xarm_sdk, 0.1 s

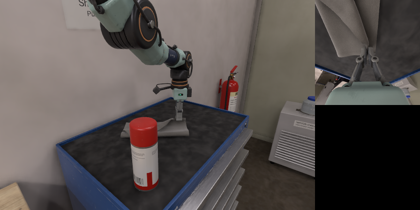R 539 111 42, 1 0 -100, 74 68 1, 4. Base. Camera -19 -264 354, 70 62 -36, 66 -75 -2
arm.set_servo_cartesian([539.4, 111.0, 42.4, 179.4, 0.4, 132.6])
arm.set_gripper_position(32)
base.move(0.0, 0.0, 0.0)

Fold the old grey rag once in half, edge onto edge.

arm.set_servo_cartesian([541.6, 113.0, 27.4, 176.9, 1.9, 132.5])
arm.set_gripper_position(157)
base.move(-0.2, -0.2, 0.0)
